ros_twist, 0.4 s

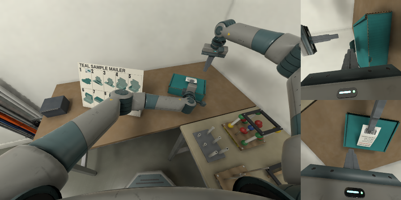R 772 -412 180, 11 -4 -99, 38 93 0, 0. L 706 -312 126, 91 -38 -16, -15 6 -99, 0. Base. Head -2 50. Camera 134 -6 628, 64 -2 -77, -4 -100 0

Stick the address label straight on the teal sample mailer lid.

right_twist: {linear: {x: 0.009, y: 0.085, z: -0.060}, angular: {x: 0.02, y: 0.07, z: 0.00}}
right_gripper: {position: 0.002}
left_twist: {linear: {x: -0.001, y: 0.000, z: -0.033}, angular: {x: 0.00, y: 0.00, z: 0.00}}
left_gripper: {position: 0.000}
cmd_vel: {linear: {x: 0.000, y: 0.000}, angular: {z: 0.000}}
head: {pan: 0.00, tilt: 0.00}
